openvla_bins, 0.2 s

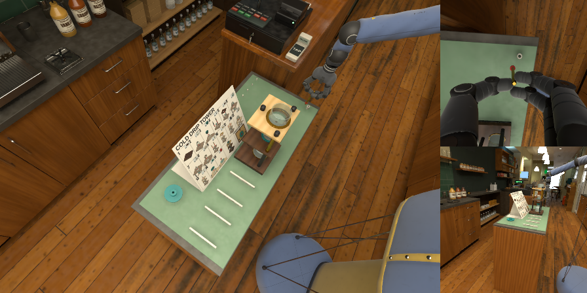R 495 -280 1233, -8 47 88, 82 53 -21, 0, tips 0 -12 159, 15 10 161, -15 5 159. Base. Camera 1910, 8 -47 -88

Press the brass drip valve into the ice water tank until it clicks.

109 130 115 128 128 128 0 128 128 128 128 128 128 128 128 128 128 128 128
